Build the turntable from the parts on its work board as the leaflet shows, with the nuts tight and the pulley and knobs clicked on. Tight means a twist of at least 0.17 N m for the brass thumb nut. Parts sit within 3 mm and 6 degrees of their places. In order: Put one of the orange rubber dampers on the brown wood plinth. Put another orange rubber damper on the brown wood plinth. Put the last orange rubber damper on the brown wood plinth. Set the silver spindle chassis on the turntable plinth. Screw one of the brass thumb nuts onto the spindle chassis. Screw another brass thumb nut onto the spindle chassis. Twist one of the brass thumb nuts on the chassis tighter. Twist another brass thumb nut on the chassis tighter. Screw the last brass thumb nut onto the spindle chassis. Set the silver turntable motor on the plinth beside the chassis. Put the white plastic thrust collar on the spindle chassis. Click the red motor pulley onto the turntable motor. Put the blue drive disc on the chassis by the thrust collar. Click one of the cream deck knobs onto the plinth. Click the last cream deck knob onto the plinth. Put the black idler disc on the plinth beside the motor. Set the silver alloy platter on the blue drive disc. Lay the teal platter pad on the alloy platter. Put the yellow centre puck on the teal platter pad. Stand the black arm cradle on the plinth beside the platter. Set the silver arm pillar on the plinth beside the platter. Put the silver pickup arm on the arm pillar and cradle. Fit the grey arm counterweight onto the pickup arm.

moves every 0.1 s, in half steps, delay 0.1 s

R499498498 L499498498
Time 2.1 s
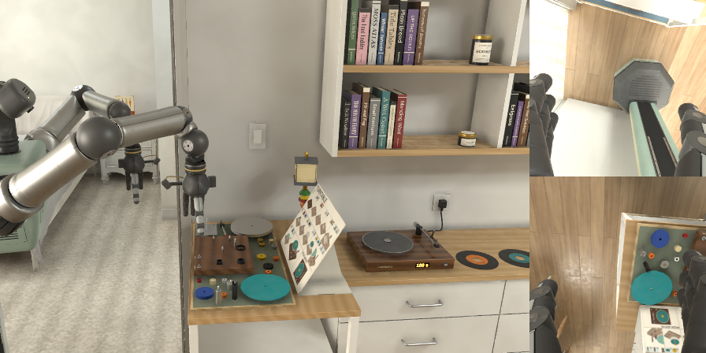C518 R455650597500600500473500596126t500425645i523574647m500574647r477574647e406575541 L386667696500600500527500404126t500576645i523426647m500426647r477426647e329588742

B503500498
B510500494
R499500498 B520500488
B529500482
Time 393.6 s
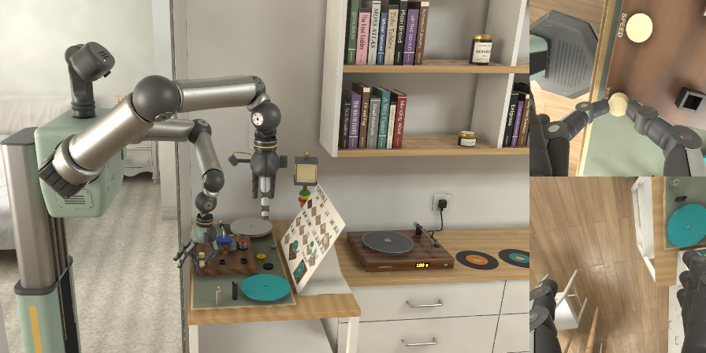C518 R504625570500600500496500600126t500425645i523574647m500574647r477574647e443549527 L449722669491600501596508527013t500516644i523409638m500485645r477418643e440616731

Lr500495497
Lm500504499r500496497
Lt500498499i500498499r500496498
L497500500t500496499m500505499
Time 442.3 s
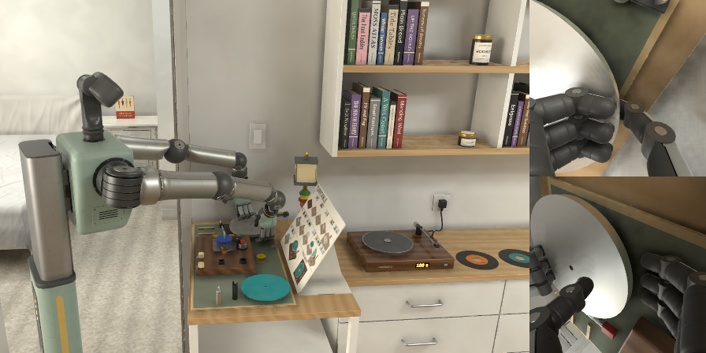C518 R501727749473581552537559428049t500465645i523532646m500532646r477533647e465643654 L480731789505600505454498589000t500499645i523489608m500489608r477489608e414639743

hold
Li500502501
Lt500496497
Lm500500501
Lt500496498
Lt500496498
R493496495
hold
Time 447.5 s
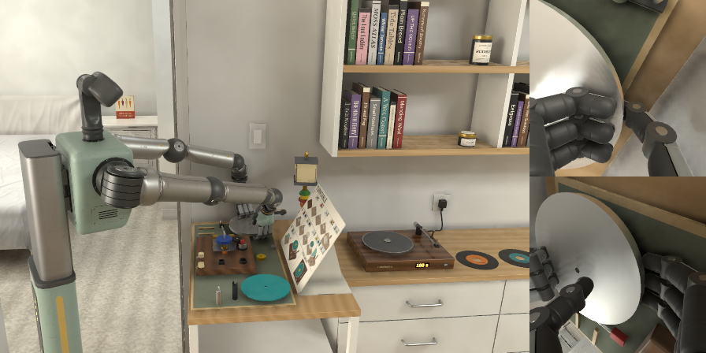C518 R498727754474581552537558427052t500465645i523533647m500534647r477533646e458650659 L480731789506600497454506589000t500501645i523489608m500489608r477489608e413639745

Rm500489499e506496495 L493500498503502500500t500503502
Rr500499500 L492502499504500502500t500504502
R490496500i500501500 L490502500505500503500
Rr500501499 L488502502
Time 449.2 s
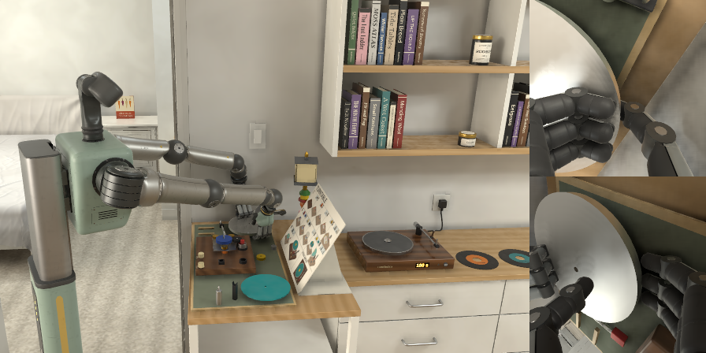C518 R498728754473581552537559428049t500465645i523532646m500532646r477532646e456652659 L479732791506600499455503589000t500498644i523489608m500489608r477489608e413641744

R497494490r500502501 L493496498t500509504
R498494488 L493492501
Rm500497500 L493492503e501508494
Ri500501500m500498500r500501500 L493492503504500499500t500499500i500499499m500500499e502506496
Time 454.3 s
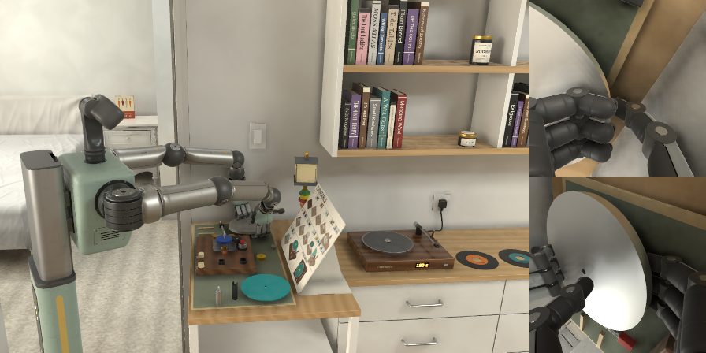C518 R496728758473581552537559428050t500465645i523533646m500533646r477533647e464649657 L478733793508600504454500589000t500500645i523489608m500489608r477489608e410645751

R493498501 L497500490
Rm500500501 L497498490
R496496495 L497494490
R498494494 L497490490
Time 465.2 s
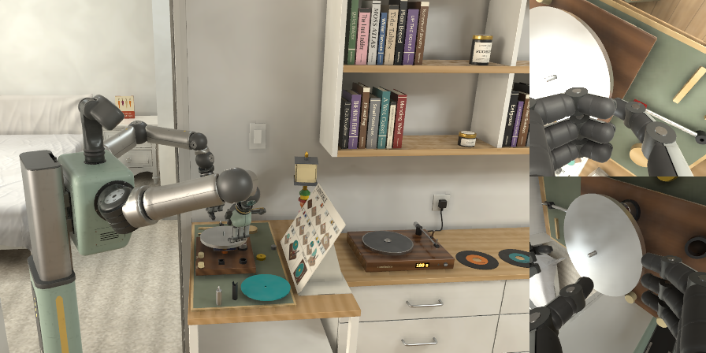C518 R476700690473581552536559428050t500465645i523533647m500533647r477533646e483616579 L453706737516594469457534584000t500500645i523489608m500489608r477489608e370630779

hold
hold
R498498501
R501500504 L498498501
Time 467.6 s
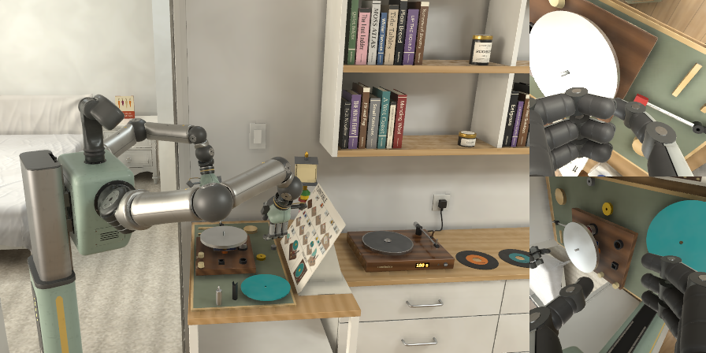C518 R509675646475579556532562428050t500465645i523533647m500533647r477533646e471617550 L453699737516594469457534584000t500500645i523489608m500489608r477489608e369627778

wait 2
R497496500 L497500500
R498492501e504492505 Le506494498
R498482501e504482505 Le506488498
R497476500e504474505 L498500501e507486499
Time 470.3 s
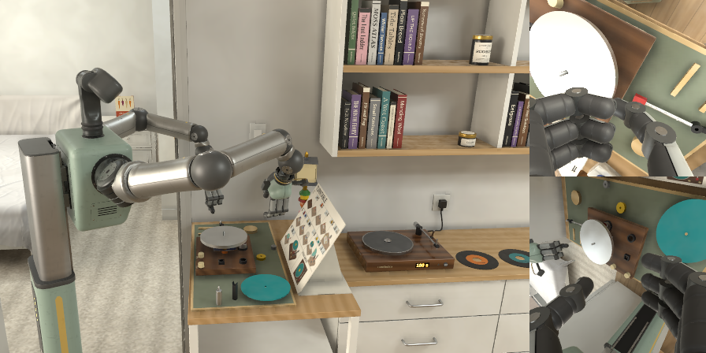C518 R509654644476579556531561428050t500465645i523533647m500533647r477533646e470596549 L452699738516594469457534584000t500500645i523489608m500489608r477489608e371616779

L476498522500494500500 B499497487
L474498526500496500500 B499497486
L473498530500494500500 B499496485
L469498532500492500500 B499495483
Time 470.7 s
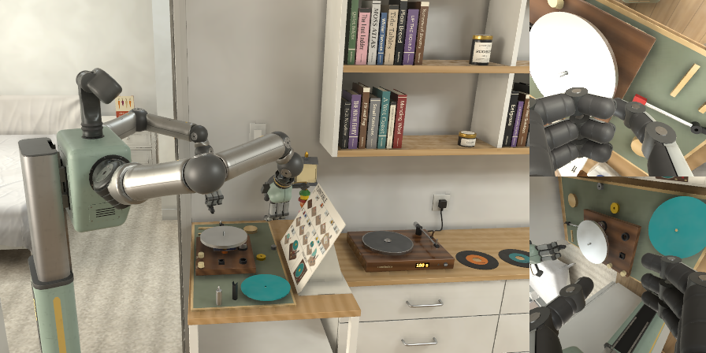C518 R510654636478579557528561426050t500465645i523533647m500533647r477533646e467596543 L452699738516594469457534584000t500500645i523489608m500489608r477489608e370616780

L468498533500492500500 B499495481
L465498536500492500500e461494508 B499495480
L463498540500492500500 B499494479
L460500542500490500500 B498494478
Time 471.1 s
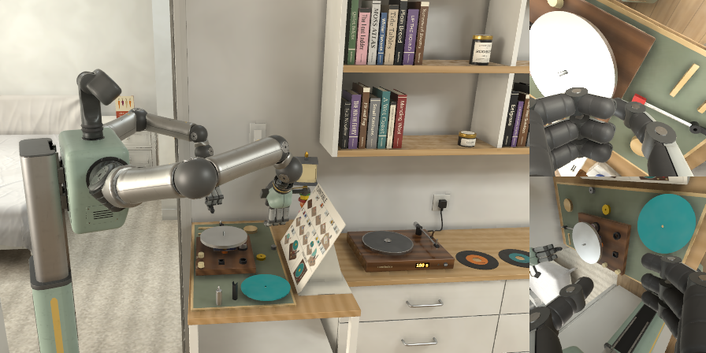C518 R510655625481579559524561425050t500465645i523533647m500533647r477533646e462596535 L452699738516594469457535583000t500500645i523489608m500489608r477489608e370616779

L460500542501490502500 B498494477
L458498544501490502500 B498494476
L458498544500490500500 B499493476
L458500544500490500500 B499493476
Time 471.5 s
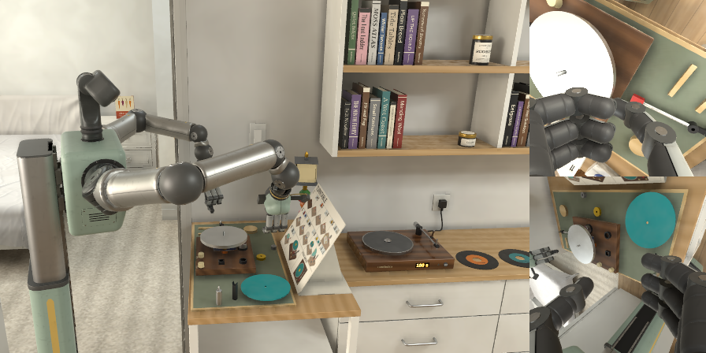C518 R509654612486579560519561423050t500465645i523533647m500533647r477533646e456597526 L451699738516594470456534583000t500500645i523489608m500489608r477489608e369617778

L458500544500490500500 B498494476
L458498544500490500500 B498494476
L457498542500492500500 B499494477
L460498542500492500500 B499494477
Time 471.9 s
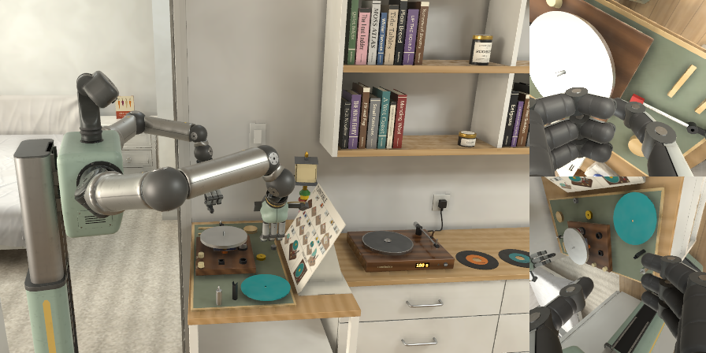C518 R508654598490579561513561422050t500465645i523533647m500533647r477533646e448597516 L451699739516594470456534583000t500500645i523489608m500489608r477489608e368619776

L463498540500490500500e457498501 B498494478
L466498537500492500500 B498494479
L466498535500492500500 B499495480
L465500533500492500500 B499495482
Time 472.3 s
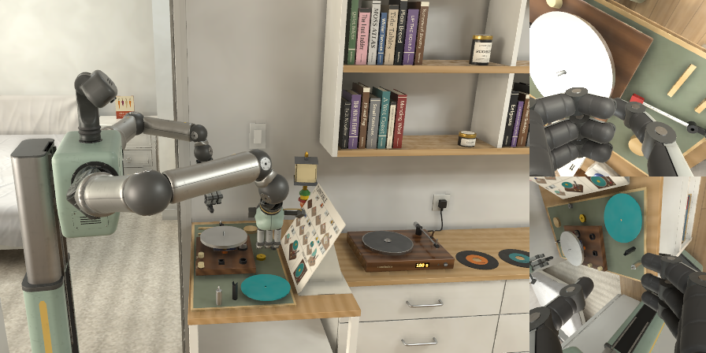C518 R506654585494579561508561421050t500465645i523533647m500533647r477533646e441596507 L451699739516594469456535583000t500500645i523489608m500489608r477489608e367619774

L469500532500492500500 B499495483
L474500528501494502500 B499496485
L476498524501496502500 B499497486
L479498522500496500500 B499497488
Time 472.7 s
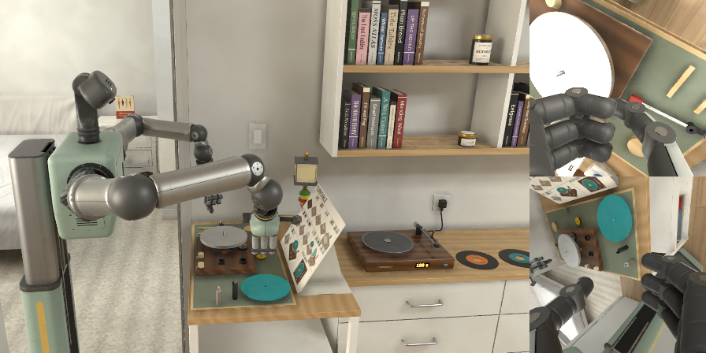C518 R503654576497579561504561421050t500465645i523533647m500533647r477533646e435596501 L451699739516594470456534583000t500500645i523489608m500489608r477489608e367621772

L481498518500496500500 B499497490
L484500512500496500500 B500498492
L489498509 B500499494
L493498508 B500499496
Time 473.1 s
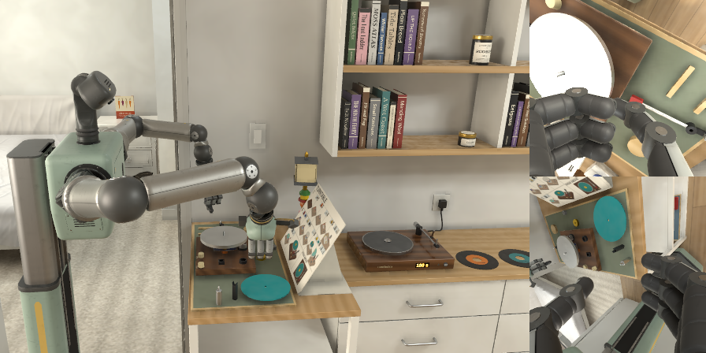C518 R502654571499579561502561421050t500465645i523533647m500533647r477533646e431596498 L451699739516594470456534583000t500500645i523489608m500489608r477489608e367622771

hold
hold
hold
Lt500504501i500499503m500498503r500499503
Lt500528506i500486521m500485521r500486521
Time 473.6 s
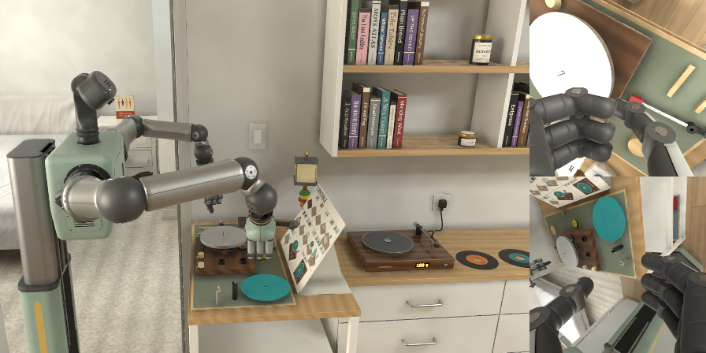C518 R502654570499579561502561421050t500465645i523533647m500533647r477533646e430596497 L451699739516594470456534583000t500500645i523489608m500489608r477489608e367622770

Lt500565501i500451533m500452534r500451533
Lt500583489i500423522m500423522r500423522
Lt500577477i500429502m500429502r500429502
Lt500550478i500455488m500455488r500456488
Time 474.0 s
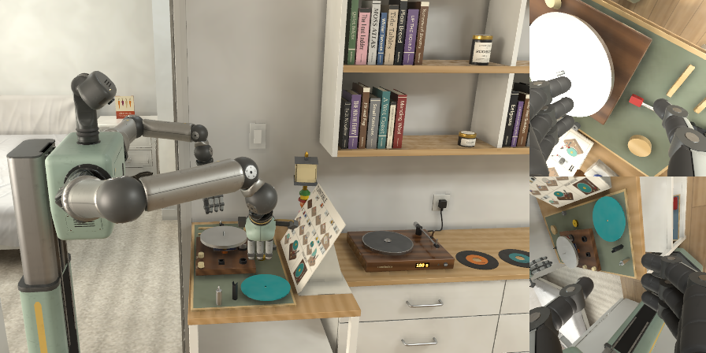C518 R502654570499579561502561421050t500465645i523533647m500533647r477533646e430596497 L451699739516594470456534583113t500562648i523430643m500431643r477430643e367622770

Lt500529480
Li500490493m500490493r500490493
hold
Lt500504496i500497498
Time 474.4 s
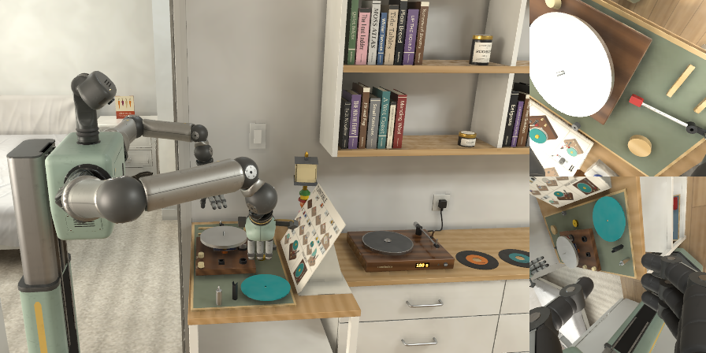C518 R502654570499579561502561421050t500465645i523533647m500533647r477533646e430596497 L451699739516594470456534583126t500599627i523400630m500401631r477400630e367622770

L503498490t500501500i500499500m500498499r500499500
L516496472t500501500
L530496448502506499500r500501501
L544496424504512499500i500501500
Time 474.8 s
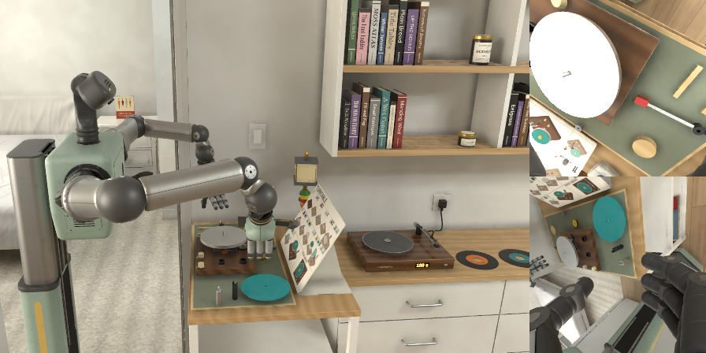C518 R502654570499579561502561421050t500465645i523533647m500533647r477533646e430596497 L453698735516594469457534583126t500602626i523398629m500398629r477398629e369621770

L553494406507518497500i500501500
L557494395509524495500
L558496393510528497500e619478469
L557498395510528497500
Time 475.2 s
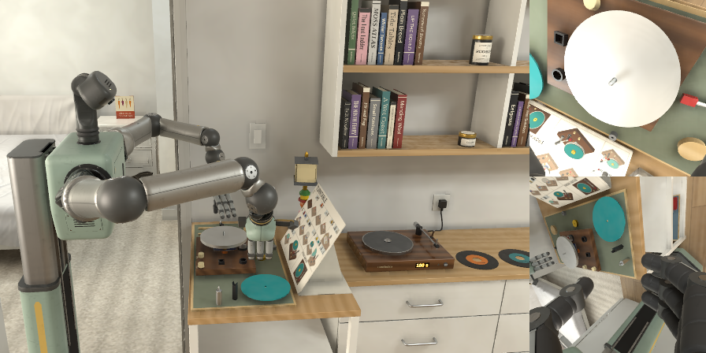C518 R502654570499579561502561421050t500465645i523533647m500533647r477533646e430596497 L465698715513595473471530591126t500602626i523399630m500399629r477399630e388619768

L558496400510528497500
L555498399512530498500
L554502401512528498500
L556504397512528498500e611484414
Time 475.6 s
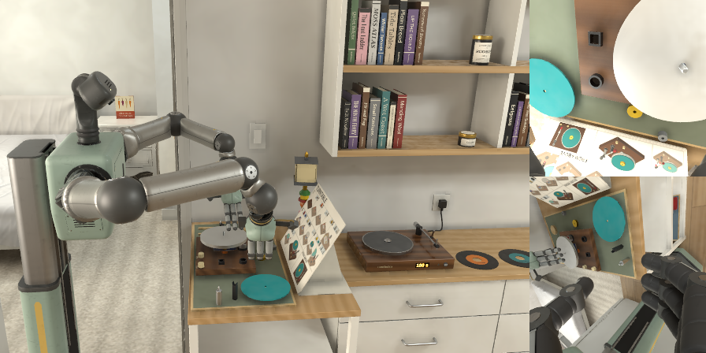C518 R502654570499579561502561421050t500465645i523533647m500533647r477533646e430596497 L478698693508597479492522597126t500602626i523399630m500399629r477399630e413615757

L556500397510528500500e603482402
L556496394511528501500e598468386
L554496398513528500500e587462374
L555494399513528500500e574474369
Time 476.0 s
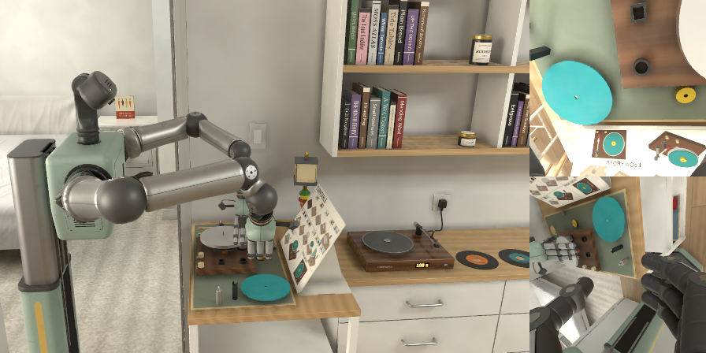C518 R502654570499579561502561421050t500465645i523533647m500533647r477533646e430596497 L491699670504599486512514598126t500602626i523399630m500399629r477399630e436610736

L557498398511528501500e566488358
L554500398511526501500e553486345
L547516411511524501500e537490350
L530550445510518500500e524520389
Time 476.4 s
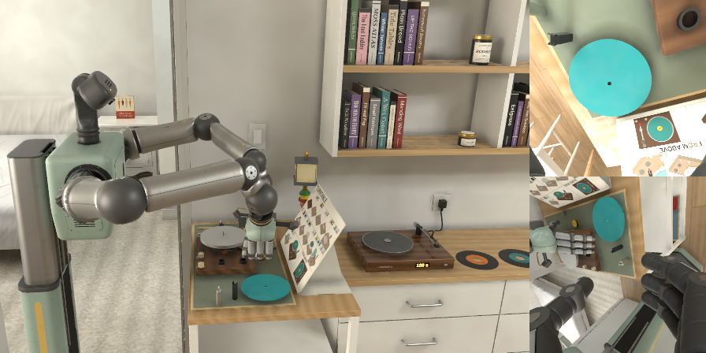C518 R502654570499579561502561421050t500465645i523533647m500533647r477533646e429596497 L503699648500600495532505595126t500602626i523399630m500399629r477399630e450605705

L516576475504512499500
L503586498
L498576507
L495560504
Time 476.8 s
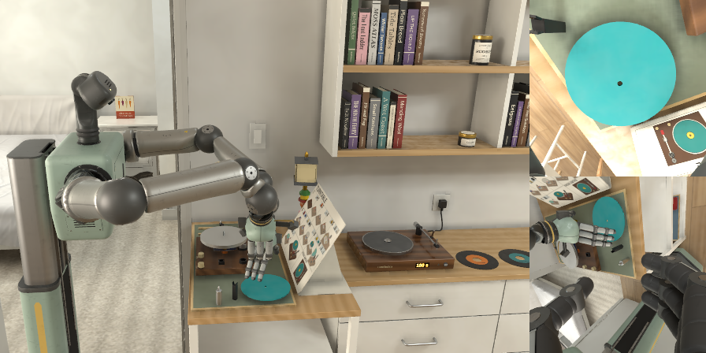C518 R502654570499579561502561421050t500465645i523533647m500533647r477533646e430596497 L507715643499600498539502592126t500602626i523399630m500399629r477399630e454612689

L497536500502500499500
L497516500
hold
hold
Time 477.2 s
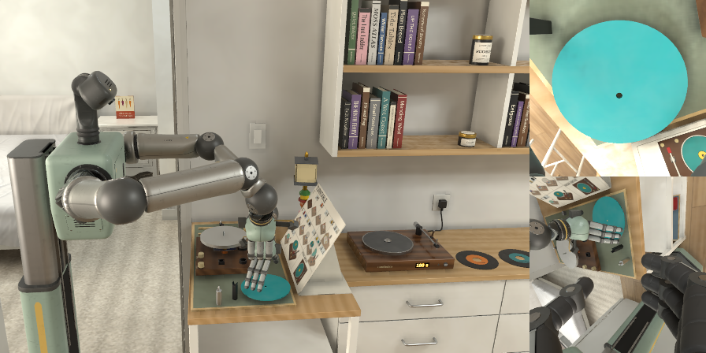C518 R502654570499579561502561421050t500465645i523533647m500533647r477533646e429596497 L507722643499600499539501592126t500602626i523399630m500399629r477399630e455618688

hold
hold
L499516498
L500536497
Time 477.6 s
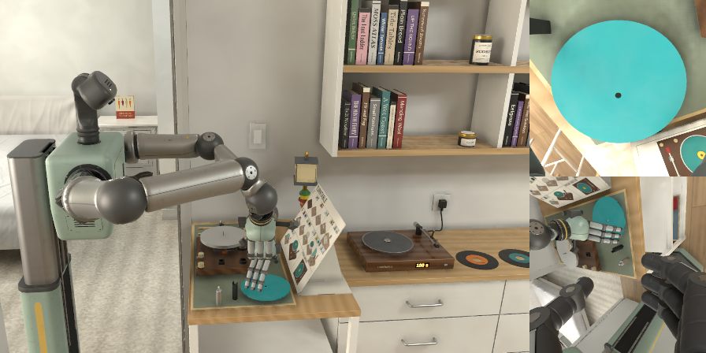C518 R502654570499579561502561421050t500465645i523533647m500533647r477533646e430596497 L507722643499600499539502592126t500602626i523399630m500399629r477399630e455618688

L500544497
L502538499
L500528500
L498516501
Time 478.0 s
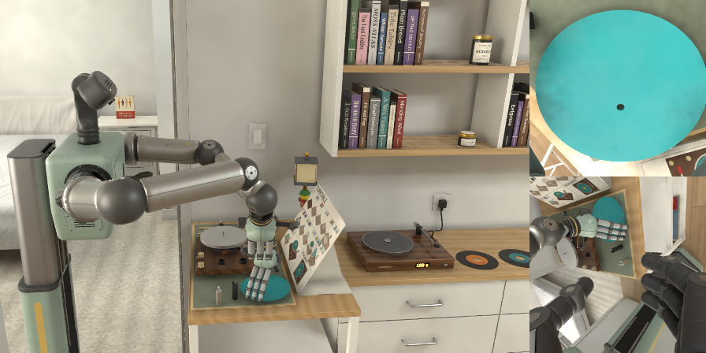C518 R502654570499579561502561421050t500465645i523533647m500533647r477533646e430596497 L507731642499600499539502592126t500602626i523399630m500399629r477399630e455624685

L497508502
L496504501
L497502502
hold
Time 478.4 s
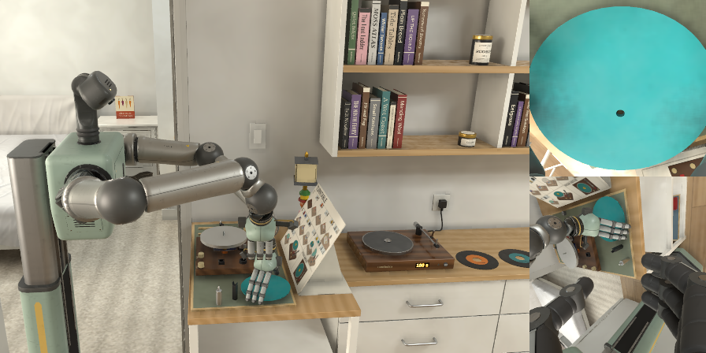C518 R502654570499579561502561421050t500465645i523533647m500533647r477533646e429596497 L508733642499600499539501592126t500602626i523399630m500399629r477399630e455626684

L497498502
Lt500498502i500502501m500501500r500501500
Lt500494505i500506504m500505503r500505503
Lt500491508m500509505r500509505
Lt500495504i500506503m500506503r500505503
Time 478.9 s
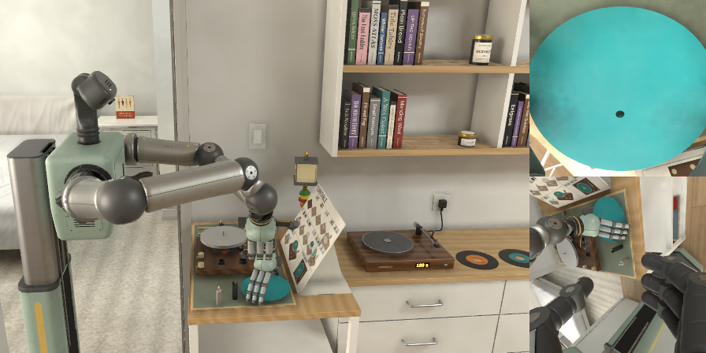C518 R502654570499579561502561421050t500465645i523533647m500533647r477533646e430596497 L508733642499600499539501592126t500599628i523403632m500402631r477402631e455626684

Lt500495504i500505503m500505503r500505503
Lt500501500i500504503m500504503r500505503
Lt500498502i500499500m500501501r500501500
Lt500495503i500500499m500502501r500501500
Lt500492505i500501500m500503501r500501500
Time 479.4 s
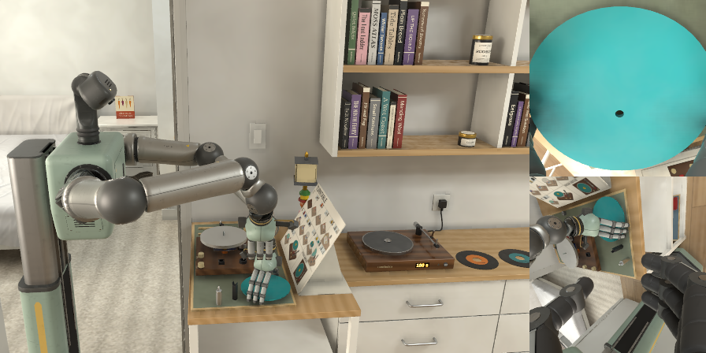C518 R502654570499579561502561421050t500465645i523533647m500533647r477533646e430596497 L508733642499600499539501592126t500597631i523408635m500408635r477409635e455626684

Lt500492505i500502501m500503502r500501501
Lt500492505i500503502m500505503r500502502
hold
Lm500506503
hold
Lm500506503
L497496500
L498474501r500501500
L499446506
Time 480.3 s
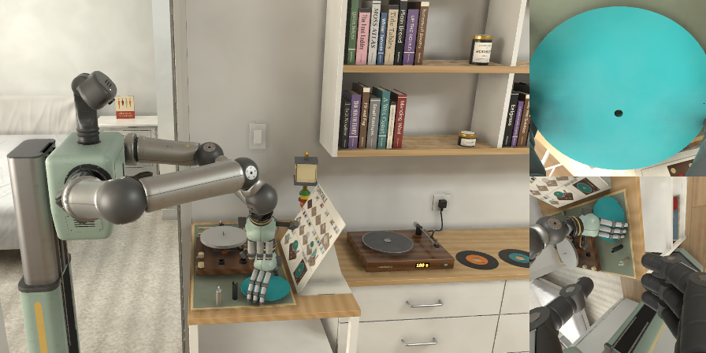C518 R502654570499579561502561421050t500465645i523533647m500533647r477533646e430596497 L508733642499600499539501592126t500594632i523410636m500409635r477410636e455626684

L497412512
L489392522t500494504i500502501m500507504r500502501
L475402546
L457432571
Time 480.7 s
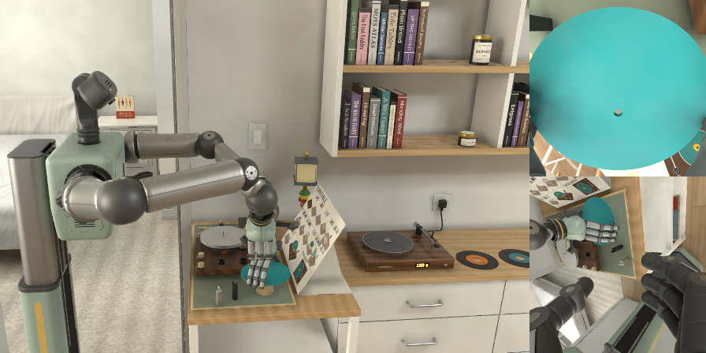C518 R502654570499579561502561421050t500465645i523533647m500533647r477533646e429596497 L507716644500600499539501592126t500593633i523410636m500408635r477410636e454615690

L444460591498500501500
L436482602e463476611
L434496609e457484606
L435500608e452492600
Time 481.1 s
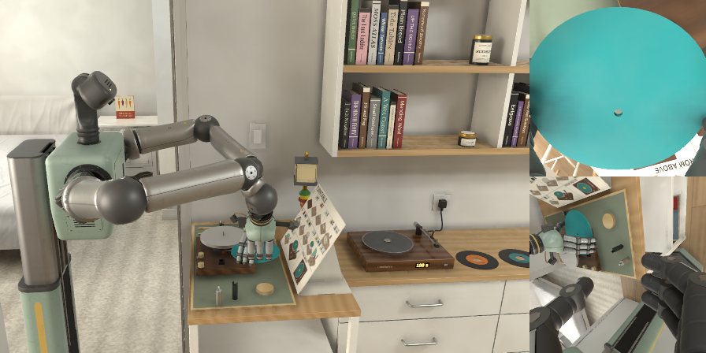C518 R502654570499579561502561421050t500465645i523533647m500533647r477533646e430596497 L496707662500600498539502592126t500593633i523410636m500409635r477410636e448607713

L434500606e445496595
L434498606t500495503m500508505e439496590
L433500602e434496584
L434500596
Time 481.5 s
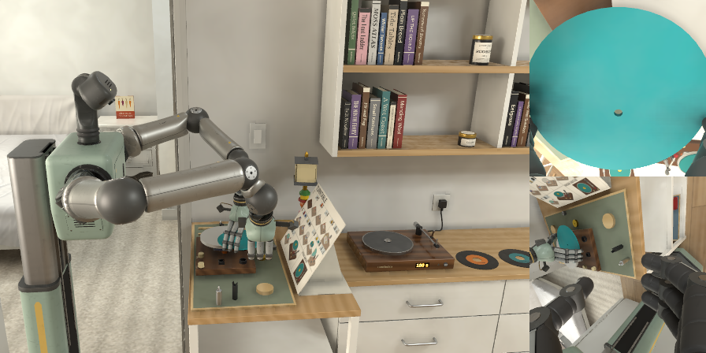C518 R502654570499579561502561421050t500465645i523533647m500533647r477533646e429596497 L482707685500600498539502592126t500594633i523410636m500409635r477410636e435605736

L438500588
L444498581
L458496562
L471494547
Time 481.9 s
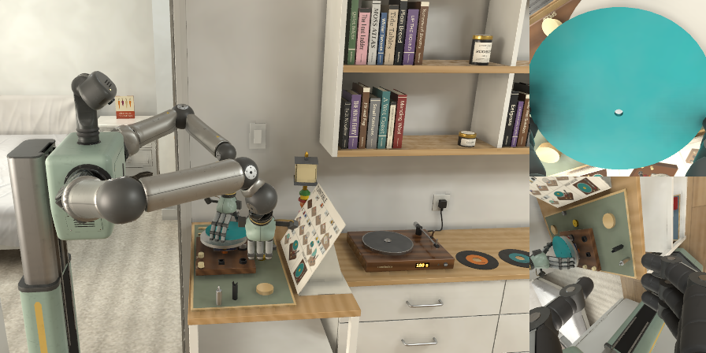C518 R502654570499579561502561421050t500465645i523533647m500533647r477533646e430596497 L469707704500600498539502592126t500594632i523410636m500409635r477411636e419606751

L486494524
hold
hold
hold
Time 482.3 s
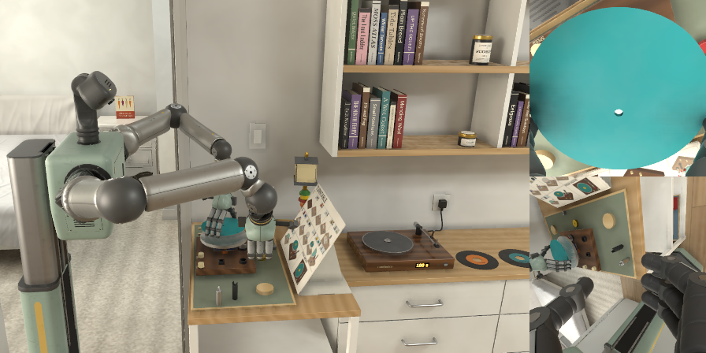C518 R502654570499579561502561421050t500465645i523533647m500533647r477533646e430596497 L466706711499600498539502592126t500594632i523410636m500409635r477411636e414606756

hold
L498504501
L500512500
L500514500
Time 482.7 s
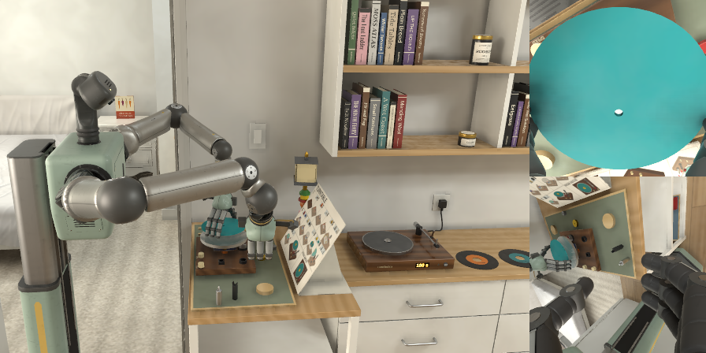C518 R502654570499579561502561421050t500465645i523533647m500533647r477533646e430596497 L466707711499600498539502592126t500594632i523410636m500409635r477411636e414606755

L502512499
L500508500
L498506501
hold
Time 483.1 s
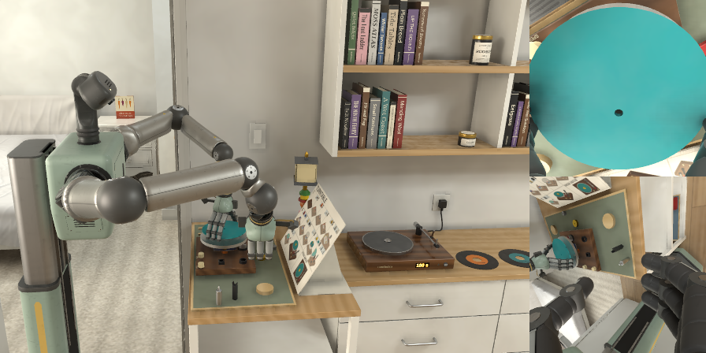C518 R502654570499579561502561421050t500465645i523533647m500533647r477533646e430596497 L466710710499600498539502592126t500594632i523410636m500409635r477411636e415608755

hold
hold
L497500500
hold
L497500500
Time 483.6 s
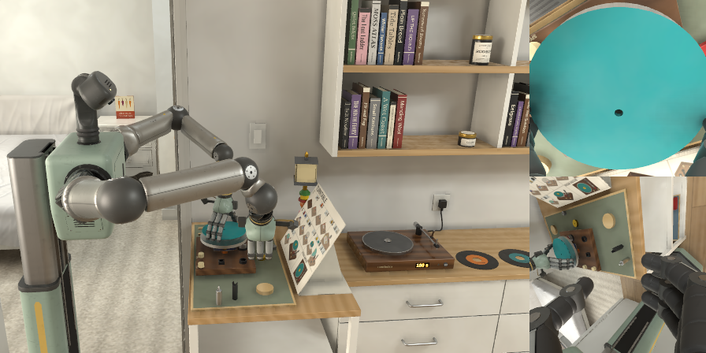C518 R502654570499579561502561421050t500465645i523533647m500533647r477533646e430596497 L466711711499600498539502592126t500594632i523410636m500409635r477411636e415608755

L497502500t500496503m500508505r500502501
hold
L497502500
L499502498
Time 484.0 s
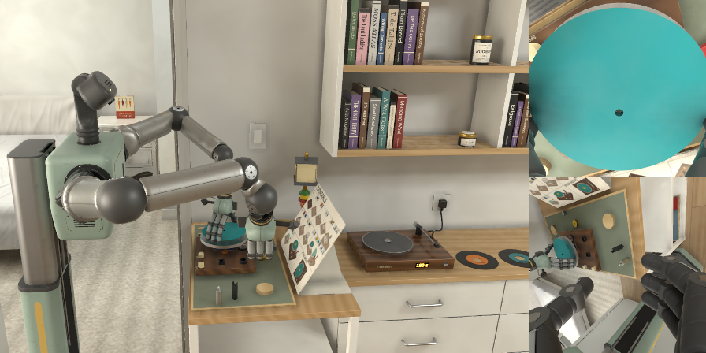C518 R502654570499579561502561421050t500465645i523533647m500533647r477533646e430596497 L466711711499600498539502592126t500595632i523411636m500410636r477411637e415609755

L499502498
L498504501t500492505i500502501m500502501
L498504501m500503501
Lm500504502
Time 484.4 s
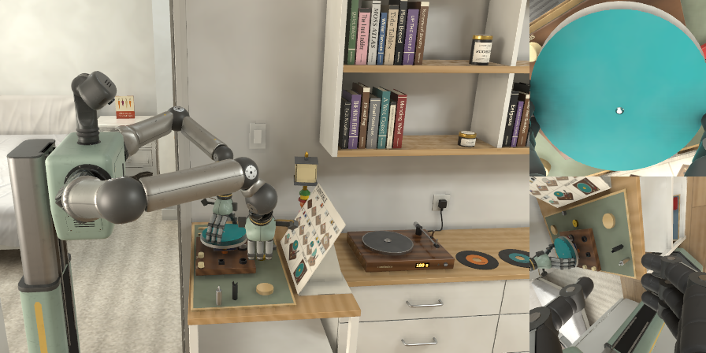C518 R502654570499579561502561421050t500465645i523533647m500533647r477533646e430596497 L466712710499600498539502592126t500594633i523411637m500410637r477412637e416609755

Lm500506503r500502501
Lt500493504
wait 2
L497502500
L496506498
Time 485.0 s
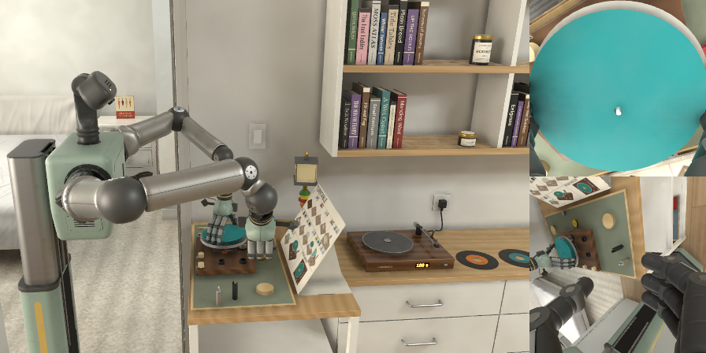C518 R502654570499579561502561421050t500465645i523533647m500533647r477533646e430596497 L466713710499600498539502592126t500593633i523411637m500409636r477411637e416609755

L497508500
L498506501t500495503m500505503
Lt500498501i500501500m500502501r500501500
L498498501t500501500i500499500m500499500r500499500
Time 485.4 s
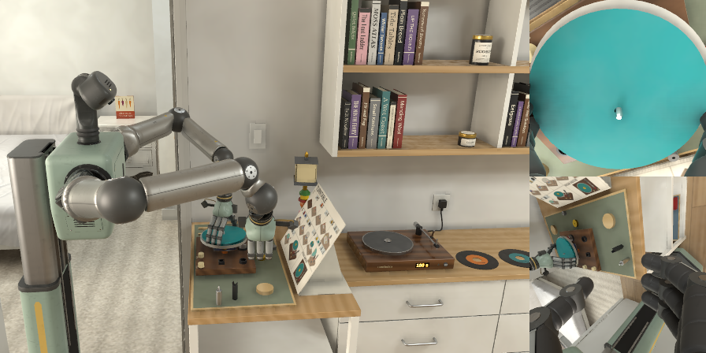C518 R502654570499579561502561421050t500465645i523533647m500533647r477533646e430596497 L466714710499600498539502592126t500593633i523411637m500410636r477412637e416610755

Li500499499m500499499r500499499
Lt500501499i500498499m500499499r500498499
Lm500498499r500498499
Lt500503497i500496498m500496498r500496498
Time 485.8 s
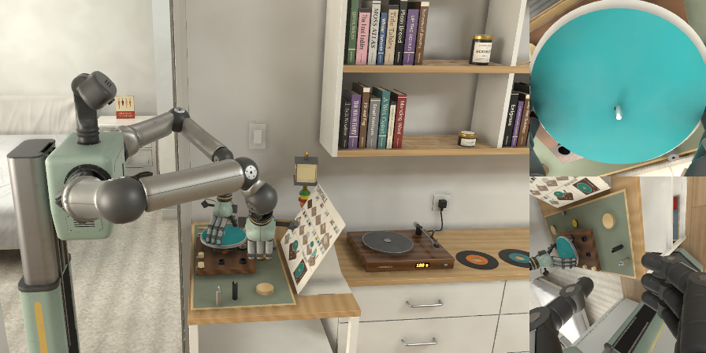C518 R502654570499579561502561421050t500465645i523533647m500533647r477533646e430596497 L466714710499600498539502592126t500594632i523410636m500408635r477410636e416610755

Lt500507493i500491495m500491494r500491495
Lt500506494i500491495r500491495
Lt500505496i500493496r500493496
Lm500497498
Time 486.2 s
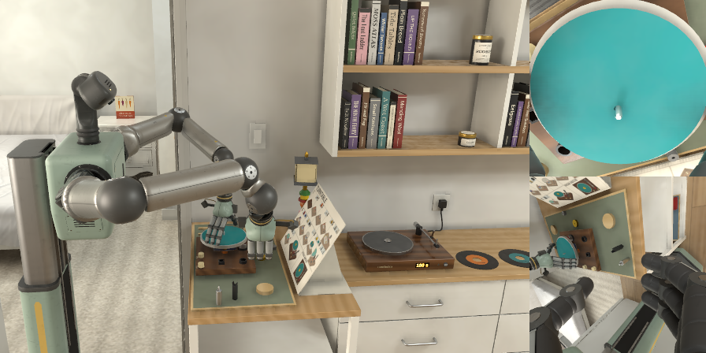C518 R502654570499579561502561421050t500465645i523533647m500533647r477533646e430596497 L466714710499600498539502592126t500599627i523401631m500402631r477401631e416610755

Li500499499m500497498r500499499
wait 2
L499480498e502484496
L499462498
L500452497
